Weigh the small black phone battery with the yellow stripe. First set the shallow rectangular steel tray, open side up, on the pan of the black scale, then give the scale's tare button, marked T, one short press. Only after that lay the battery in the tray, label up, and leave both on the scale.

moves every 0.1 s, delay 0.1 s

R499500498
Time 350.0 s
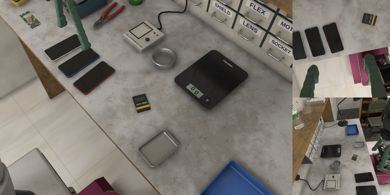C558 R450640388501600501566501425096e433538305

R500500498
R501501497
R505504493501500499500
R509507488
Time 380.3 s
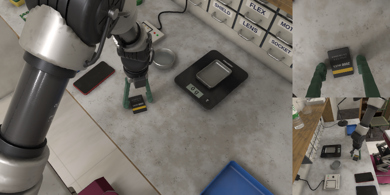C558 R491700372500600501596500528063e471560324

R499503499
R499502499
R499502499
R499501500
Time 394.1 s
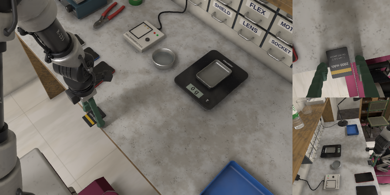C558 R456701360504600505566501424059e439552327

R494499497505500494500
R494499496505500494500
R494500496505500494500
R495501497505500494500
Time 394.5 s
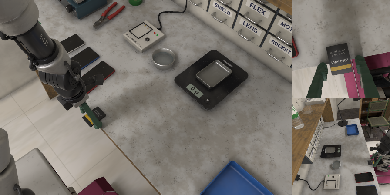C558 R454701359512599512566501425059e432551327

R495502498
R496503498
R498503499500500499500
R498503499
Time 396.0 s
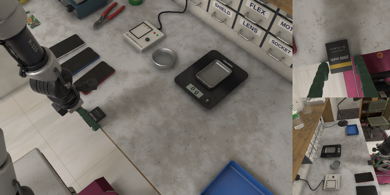C558 R453703358517597515566500425053e426553330

R499499500500500500496
hold
R499499500500500500496
hold
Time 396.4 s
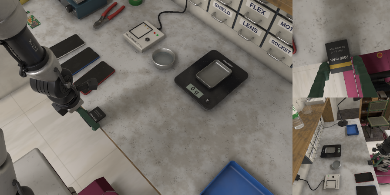C558 R453703358517598515566500425049e426553329

hold
hold
R499500500500500500496
hold
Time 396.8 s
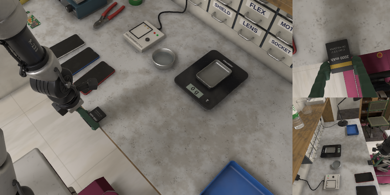C558 R453703358517598515566500425045e426553329

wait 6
R499500500500500500504
hold
hold
hold
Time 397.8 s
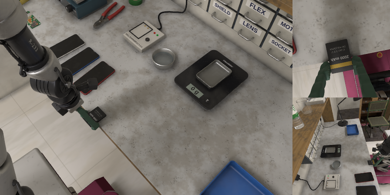C558 R453703358516598515566500425045e426553329

R499498499
R499496499
R498494499
R498493499
R500493500
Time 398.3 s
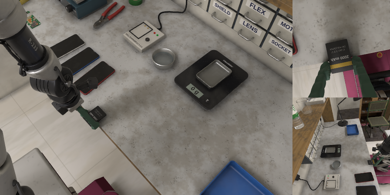C558 R453702358516598515566500425045e426552328

R503492502
R508492504
R512494505
R516496506
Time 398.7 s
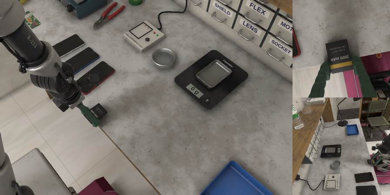C558 R454699359516598515566500425045e426550326

R518497506
R516497506501500499500
R511497504
R505498502
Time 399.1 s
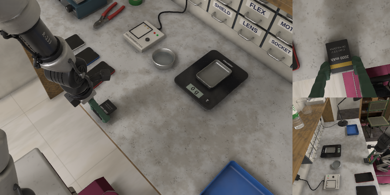C558 R463698362516598515566500425045e432550325

R501499500
hold
hold
hold
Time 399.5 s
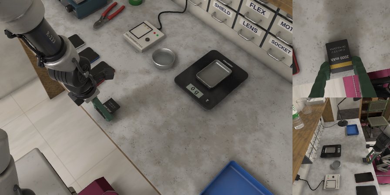C558 R464697362517597515566500425045e433550325

R500498500500499500500
R503497501500498500500
R507497502500496500500
R510497503500494500500
R515496504500492500500
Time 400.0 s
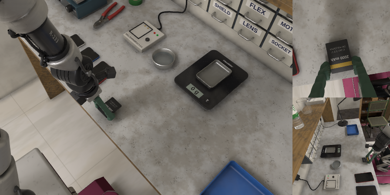C558 R466697363516597515568500426045e435549325

R520495504500490499500
R523495505500488499500
R524496505500487500500
R525496505500487500500
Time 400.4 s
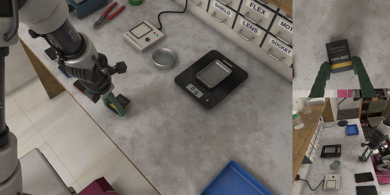C558 R475695365514597517579499438045e444549322

R526496505501487500500
R526496505501487499500
R525496505501488499500
R525496505500488500500
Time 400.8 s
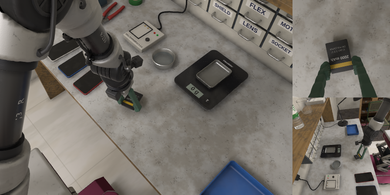C558 R486694367511597520589499455045e458550318

R525495505500487500500
R526494506500487500500
R526494507501487499500
R526495506501487499500
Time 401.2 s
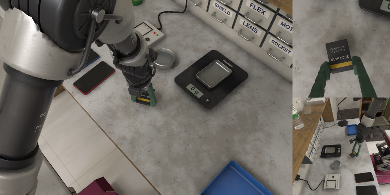C558 R498692370507597522596499473045e470552312

R526496505500487500500
R527495505500487500500
R526495505501487499500
R526495505501487499500
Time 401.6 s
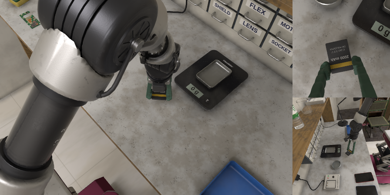C558 R510690373503597522600499492045e481555307

R525497506500488500500
R525497508500488500500
R526497510501487499500
R525498511501487499500
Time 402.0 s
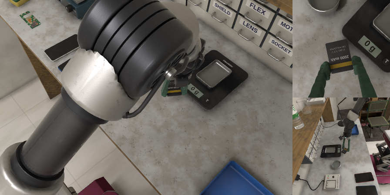C558 R520689375499597523600499509045e491561303

R524500511500487499500
R524500512500487499500
R523498513501488499500
R523498512501488499500
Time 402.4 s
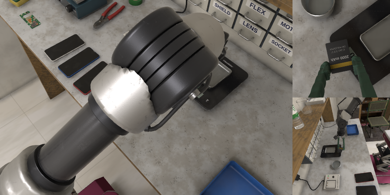C558 R533689381495597522595498531045e500570303

R523499512501487499500
R523499513501487500500
R523498513500487499500
R523498513500488499500
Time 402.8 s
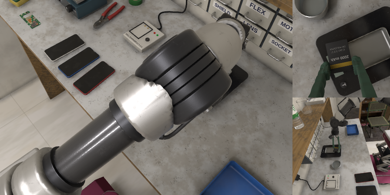C558 R542689385492597521588497547045e507581305

R522499513501488499500
R520500510501491499500
R518500508500495499500
R513501507500498499500
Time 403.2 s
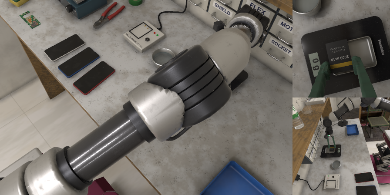C558 R553689391488597519578497562045e511593310

R509502504
R503503501
R498503499
hold
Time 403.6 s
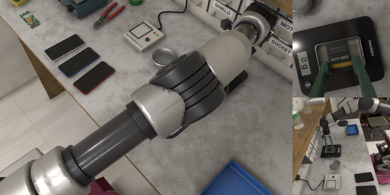C558 R559690394488597519576497564045e511601315

hold
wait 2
R498500497
R498501496
R499502496
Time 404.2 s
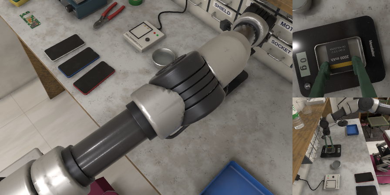C558 R559691394488598519576497564045e512601315

R499502497
R499502498
R498502498
R497502498
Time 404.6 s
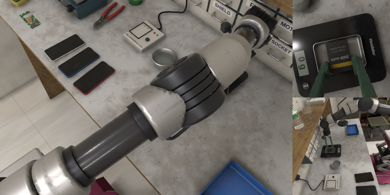C558 R560692394488597519577497564045e512602315

R497502498
hold
hold
hold
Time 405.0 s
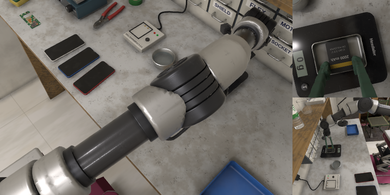C558 R560694394488597519576497564045e512603315

hold
R497500498
R497501498
R497502498
R497502498
R497501498
